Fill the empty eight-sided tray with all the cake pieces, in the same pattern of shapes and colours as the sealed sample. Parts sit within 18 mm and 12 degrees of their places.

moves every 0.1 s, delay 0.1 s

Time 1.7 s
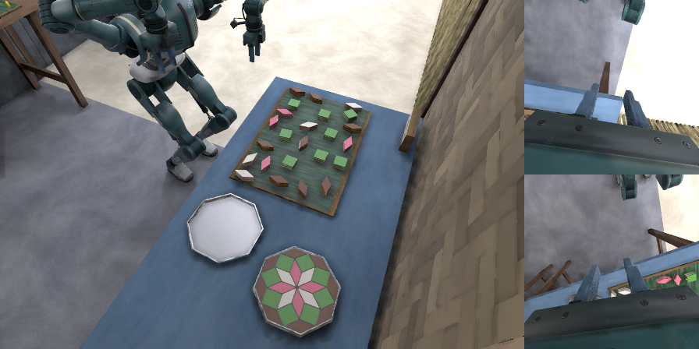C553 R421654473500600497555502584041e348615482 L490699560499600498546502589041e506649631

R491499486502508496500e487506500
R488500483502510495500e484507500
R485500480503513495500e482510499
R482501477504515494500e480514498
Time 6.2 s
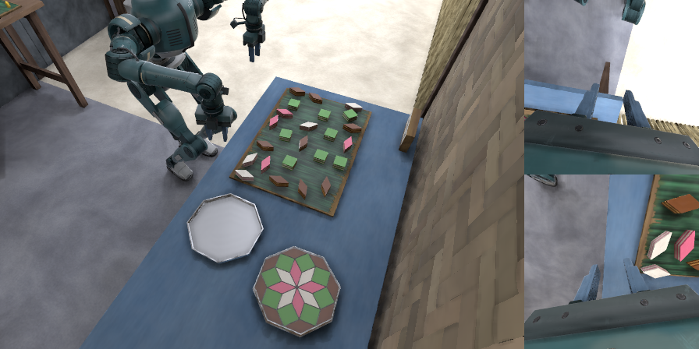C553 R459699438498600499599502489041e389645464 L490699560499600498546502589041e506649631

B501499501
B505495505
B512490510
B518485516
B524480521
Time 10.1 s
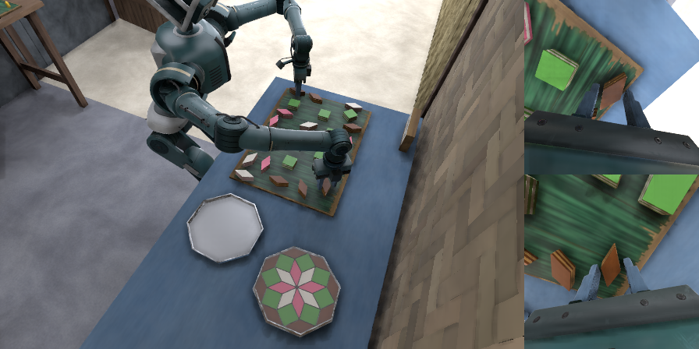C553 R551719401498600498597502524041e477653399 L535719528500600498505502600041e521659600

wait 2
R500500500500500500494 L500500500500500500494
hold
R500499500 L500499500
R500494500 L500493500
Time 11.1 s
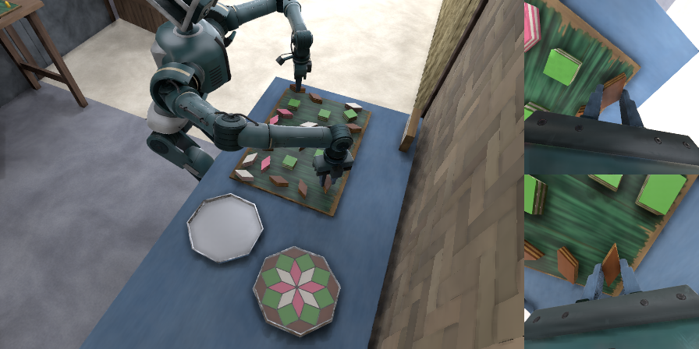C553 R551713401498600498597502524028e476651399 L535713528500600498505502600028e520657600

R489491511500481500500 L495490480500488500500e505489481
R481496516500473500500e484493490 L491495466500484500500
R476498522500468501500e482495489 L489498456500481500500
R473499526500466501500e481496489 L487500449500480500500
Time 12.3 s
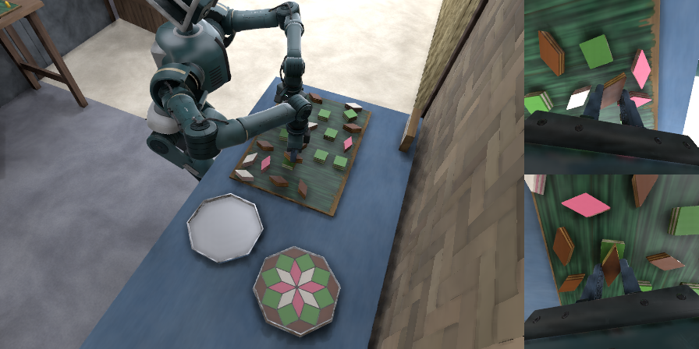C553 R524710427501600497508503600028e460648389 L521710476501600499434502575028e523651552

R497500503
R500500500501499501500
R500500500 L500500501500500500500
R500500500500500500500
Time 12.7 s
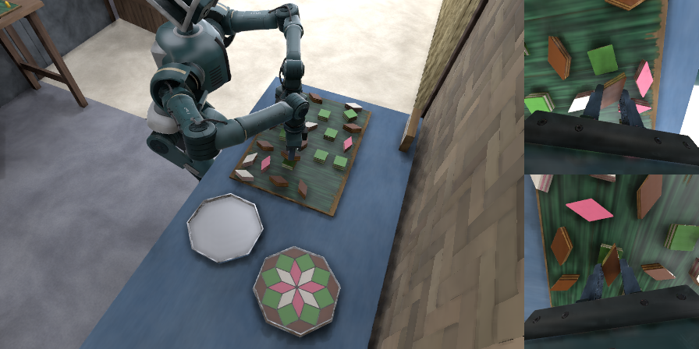C553 R522710429501600498499502600028e459649389 L521710474502600498431502572028e522651548

hold
hold
hold
B500497496
B499492489
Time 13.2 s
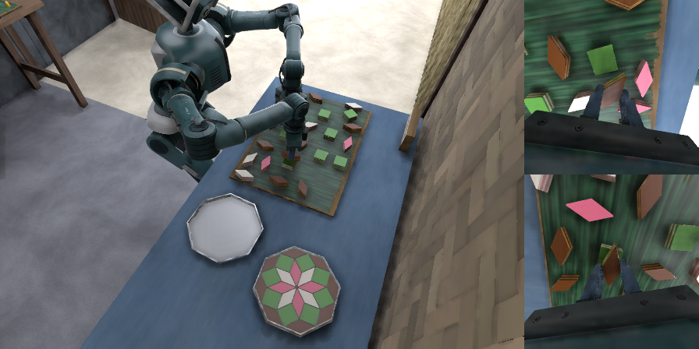C553 R522710429501600497499503600028e459649389 L521710474502600498431502572028e522651548

B499486480
B499481473
B499476466
B499472460
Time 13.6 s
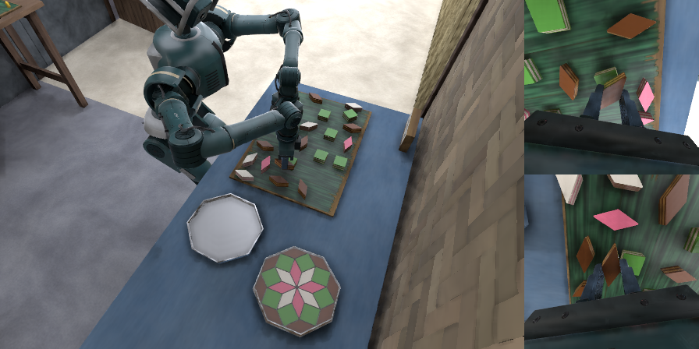C553 R515710417501600497505503600028e451649382 L516710462501600498436502577028e522651538

B498468455
B498465451
B497463448
B497463447
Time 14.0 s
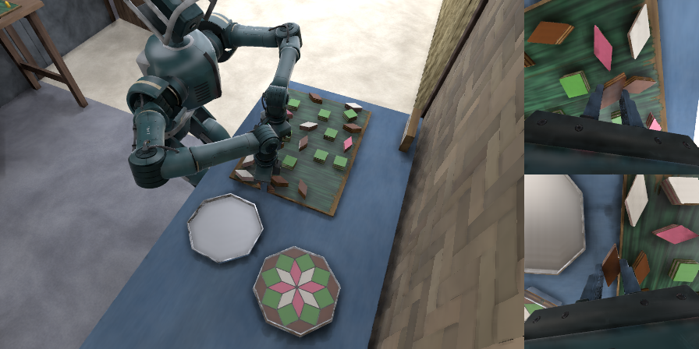C553 R497710393501600497519503598028e430649368 L505710437501600498447502585028e521651513

B497463447
B498464449
B498466451
B498469455
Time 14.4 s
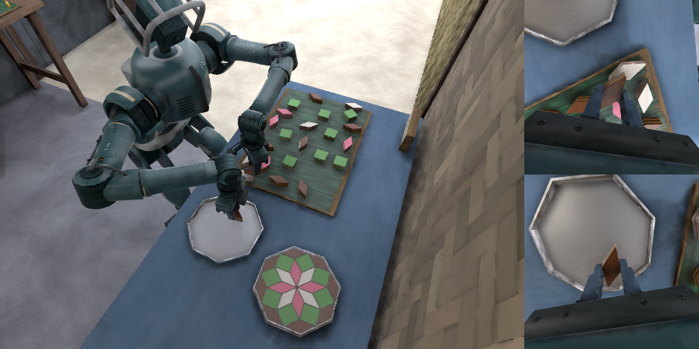C553 R473710368501600497533502594028e403649354 L487710411501600498460502592028e515651484

B498472461
B499477467
B499482474
B499487481
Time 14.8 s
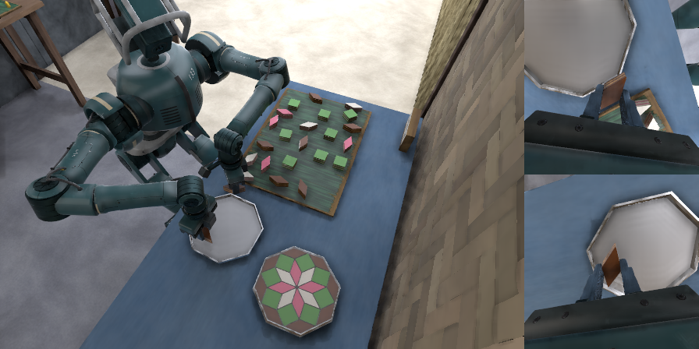C553 R454710353500600497544502590028e381649346 L472710394501600498470502596028e507651462

B500492490
hold
hold
hold
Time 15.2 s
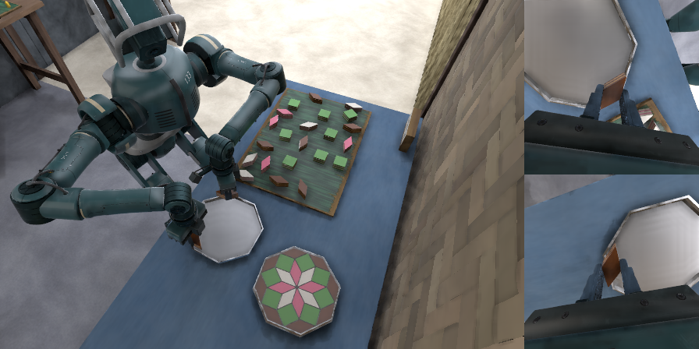C553 R449710350500600497546503589028e374649344 L469710390501600498473502596028e504651455

hold
hold
hold
R501511501 L500511502
R502522501 L500522504
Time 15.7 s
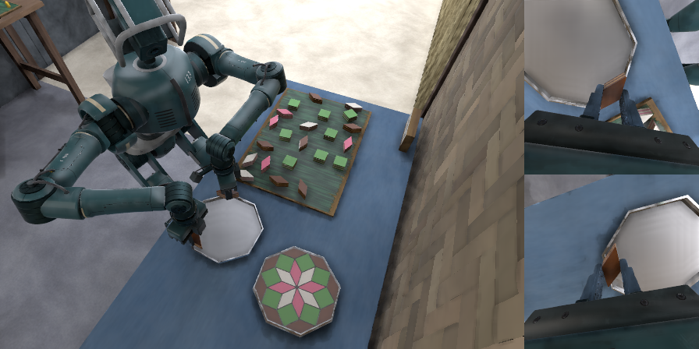C553 R449710350500600497546503589028e374649345 L469710391501600498473502596028e505651456

R502522501 L500523503
R501515500 L500515501
R499511499 L500510502
R497509498 L500508503
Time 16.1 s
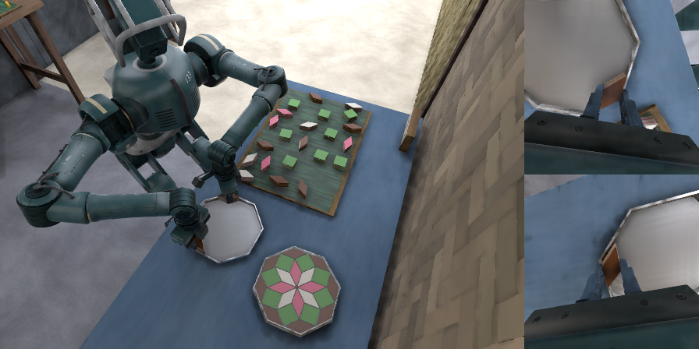C553 R450718350500600497546503589028e375651344 L469718392501600498473502596028e506655456

L501505503
R499502499
hold
hold
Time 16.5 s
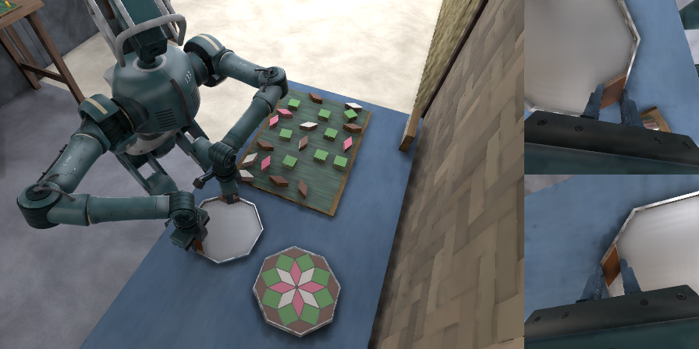C553 R449720350500600497546502589028e375652344 L469720393501600498473502596028e506656456

R500500500500500500515 L500500500500500500514
R500500500500500500513 L500500500500500500513
hold
hold
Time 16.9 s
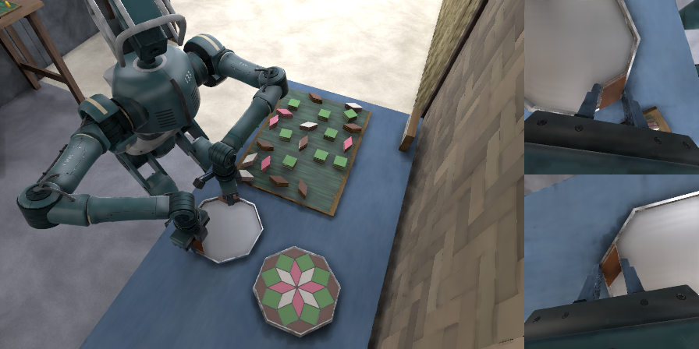C553 R449720350500600497546502589038e375653344 L469720393501600498473502596041e506656456

R500499500 L500499500
R500493500 L500493500
R501486501 L501486501500499500500
R508482508500502500500 L508483508500498500500
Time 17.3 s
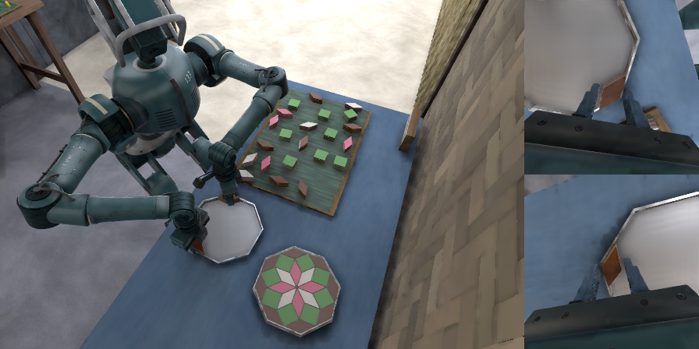C553 R449719350500600497546502589041e375652344 L469719393501600498473502596041e506655456

R518482516500504500500 L518484517500496500500
R530487526500505500500e533485504 L531488527500494500500
R538493534500506500500 L540492535500493500500
R543498539500506500500 L545496540501493500500
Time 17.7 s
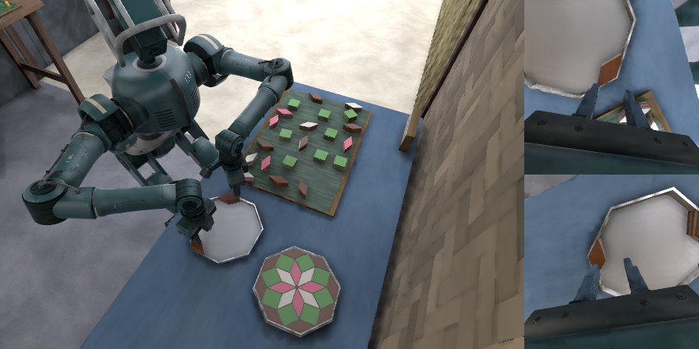C553 R456713356500600497550502587041e382648345 L476712399501600497468503595041e512652464

R544500540500506500500 L546499542501493500500
R544501540500506500500e553493517 L546500542501492500500
R545500540500506500500 L545500542500492500500
R545499540500506500500 L545500542500493500500e513501553
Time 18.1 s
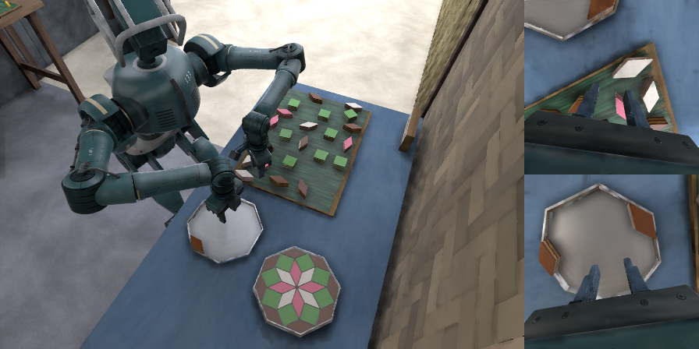C553 R474712372499600497558503582041e403645350 L494711416501600498458502591041e523652485

R545500540500506499500 L546501542500493500500e509502552
R544500540500506499500 L546500541501493500500e505503549
R543501540500506499500 L546500541501493500500e502505546
R542501538500506499500 L545500540501492500500e499504543
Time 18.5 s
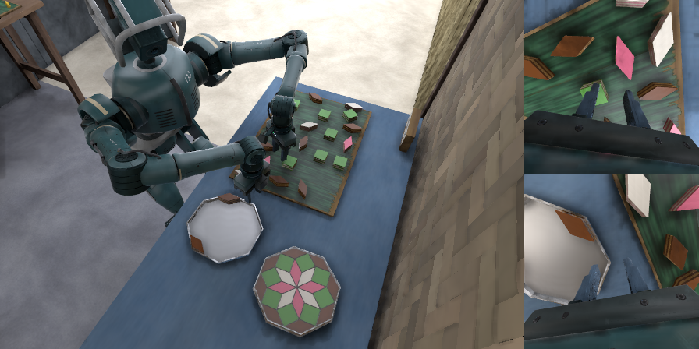C553 R492712390499600497565503576041e424644361 L513712434501600498448503586041e527653507

R540500536500506499500 L543501538500492499500
R532500529500505500500 L535501531500494499500
R523500521500504500500 L526500522501495500500
R512500510500503499500 L514500511501497500500
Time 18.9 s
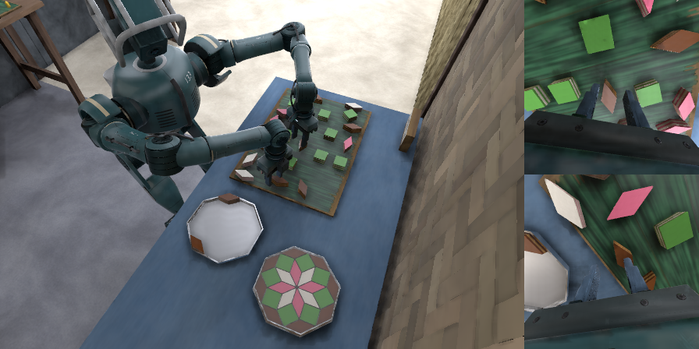C553 R508712405498600497571503570041e440647377 L530712449502600498440503580041e526655523

R504500503 L504500504
hold
hold
R500506499 L501506499
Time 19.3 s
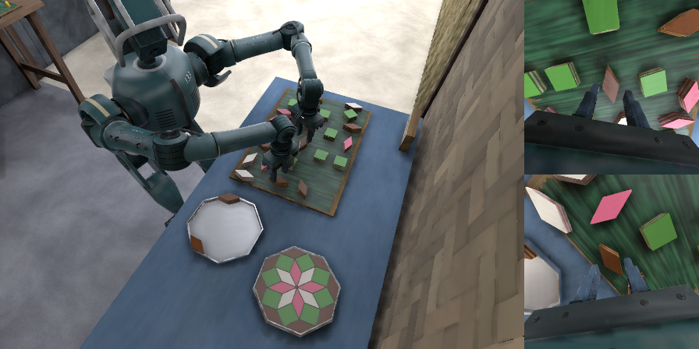C553 R511712407499600497573503568041e442648380 L534712452502600498438502578041e525656526

R500512499500499500500 L501511499500499500500
R500516499 L501515499
R500515499 L501515500
R500510500 L500510500
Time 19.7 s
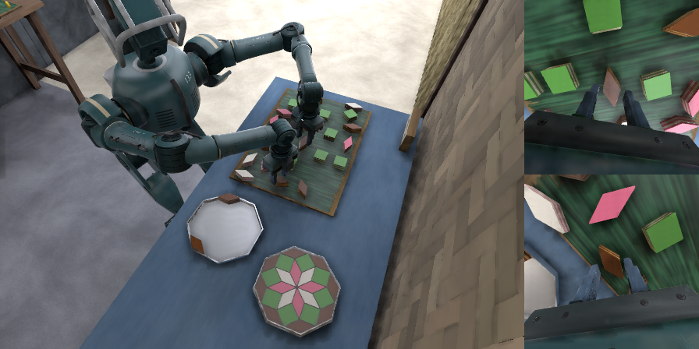C553 R511716407499600497572503569041e443650379 L534716452502600499437502578041e525657525

R500504500
hold
hold
R500500500500500500483 L500500500500500500483
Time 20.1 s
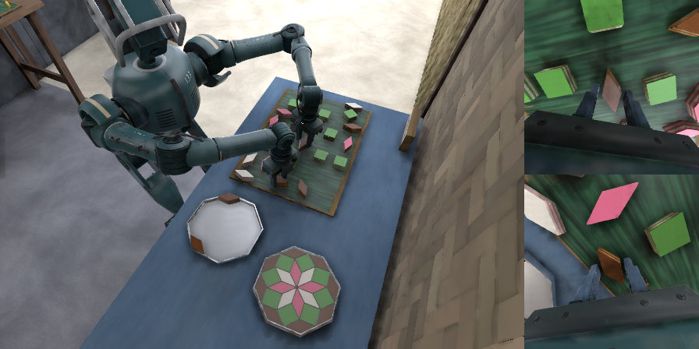C553 R511719407499600497572503569041e443651379 L534718452502600499437502578041e526658525

hold
hold
hold
R500499500 L500499500
R500493500500500500494 L500493500500500500494
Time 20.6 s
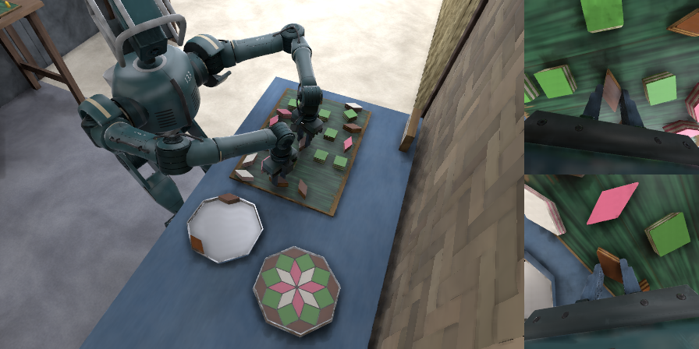C553 R511719407499600497572503569028e443651379 L534718452502600499437502578028e526658525

R500487500 L501487500
R500482500 L500482500
R499482498 L498482498500499500500
R493485490500497500500 L492485489500491500500
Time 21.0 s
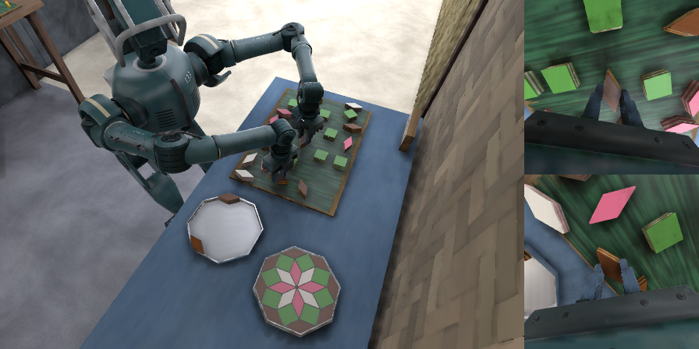C553 R511714407499600497572503569028e442649379 L534714452502600498437502578028e525657525

R486490480501494500500 L484490479500482500500
R478495468501492500500e477492473 L474495465500475500500e502489468
R472498459500491500500e470493468 L466498455500471500500e502488457
R468499453500490500500e465496466 L461499449500469500500e499489448
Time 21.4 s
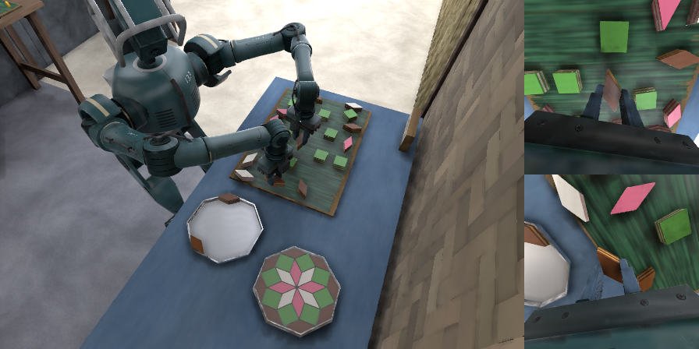C553 R506710399500600497567502574028e436646372 L528709443502600499421502562028e526653518

R466500451500490501500e462499467 L459500447499469500500e495491445
R466499450500490501500e461500470 L459500447499469500500
R466499451500490501500 L459500447499468500500
R467500452500490500500 L460501448500468500500
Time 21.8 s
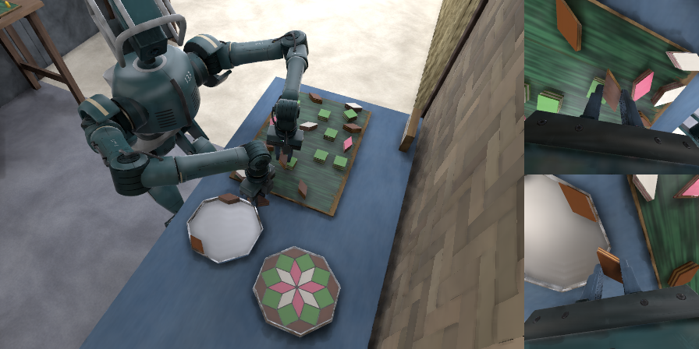C553 R493709379500600497556502583028e421645358 L511709421502600500402502522028e524649495

R469501454500490500500 L463501452500469500500
R474500463500491500500 L469500462499472500500
R481500473499493501500 L478499473499477500500
R490500486499496501500 L489499486499487500500
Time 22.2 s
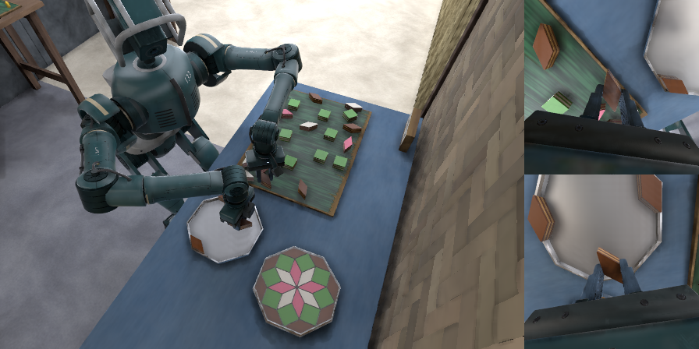C553 R480710360501600498543501590028e405647350 L496709400502600501403503478028e517648473

L497500495
hold
L500500500500500500500
hold
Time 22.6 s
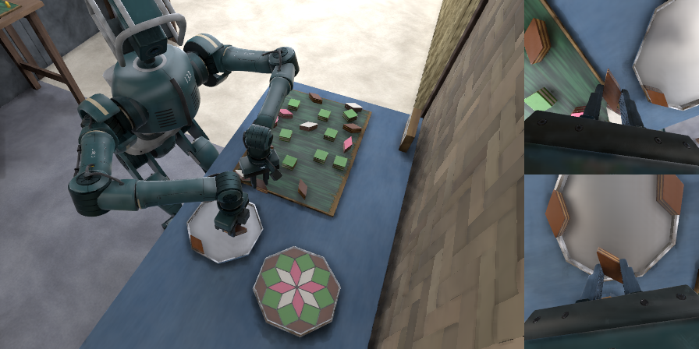C553 R477710357500600497540502592028e403648349 L494709396502600501406502467028e514647470

B501495496
B503487491
B505478485
B506475483
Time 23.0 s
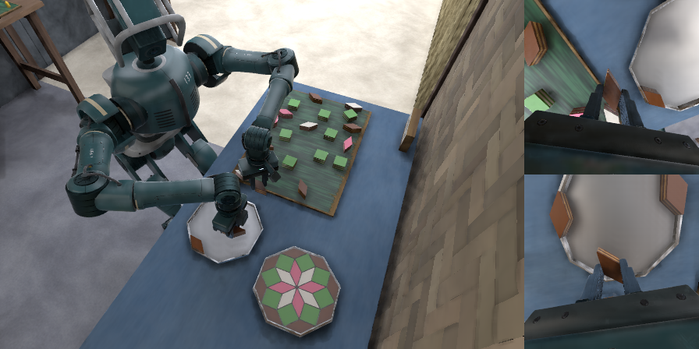C553 R475709354500600497541503591028e401648347 L492709393502600500405502468028e513647467

B505477484
B504484489
hold
hold
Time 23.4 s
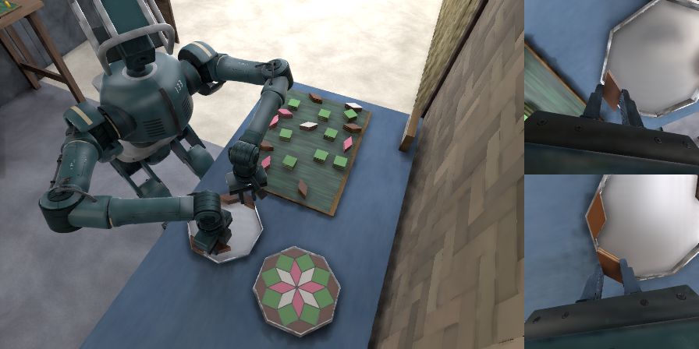C553 R466710342500600497545502589028e391648338 L484709381503600501404503472028e509647453

hold
hold
hold
hold
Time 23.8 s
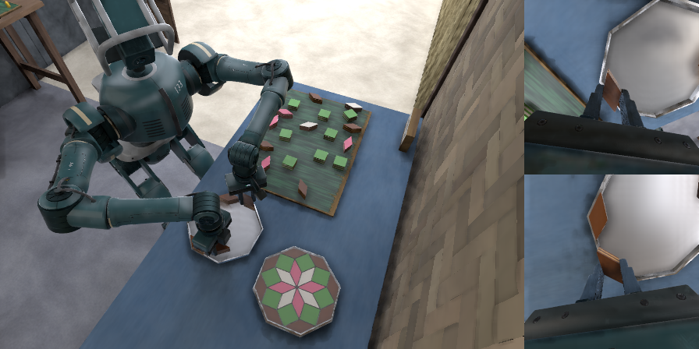C553 R466710342500600497545502589028e391648338 L484709381502600501404502472028e509647453

R500501500 L500501500
R500506499 L501506500
R500512499500501500500 L502512499500499500500
R500515499 L502514500
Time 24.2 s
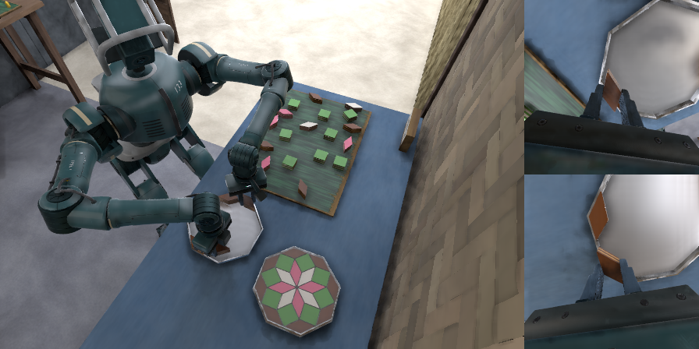C553 R466711342500600497545502589028e391648338 L484711381502600501404502472028e509648453

R500514500 L501514500
R500514499 L501514501
R500514498 L501515502
R500512497 L502512502
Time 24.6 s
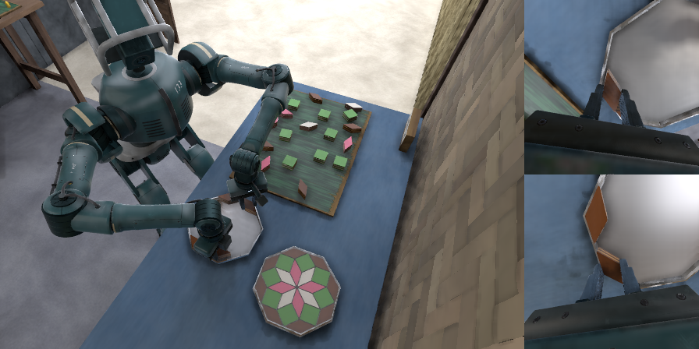C553 R466717342500600497546502589028e391651338 L485717381502600501404502471028e509651452

R500507498 L501507501
hold
L500501500
hold
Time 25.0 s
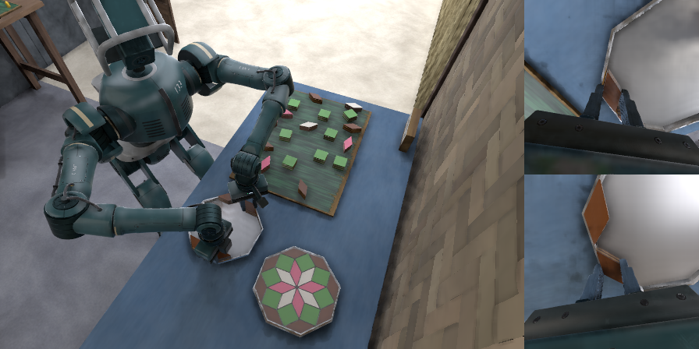C553 R466720341500600497546503589028e391653337 L485719381502600501404502471028e510653453

hold
R500500500500500500515 L500499500500500500515
R500500500500500500513 L500499500500500500513
hold
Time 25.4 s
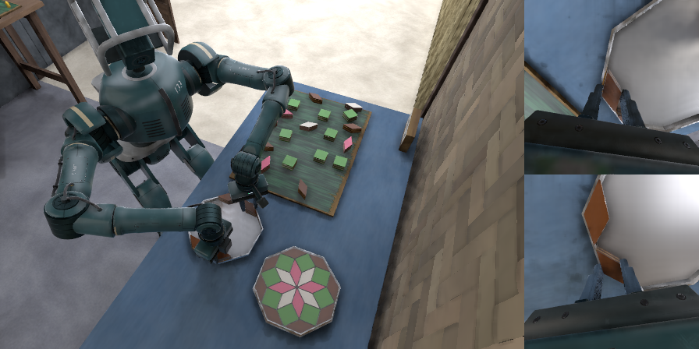C553 R466720341500600497546503589034e391653337 L485719381502600501404502471035e510653453

hold
R500499500 L500499500
R500493500 L500494501
R500486500500501500500 L502487502
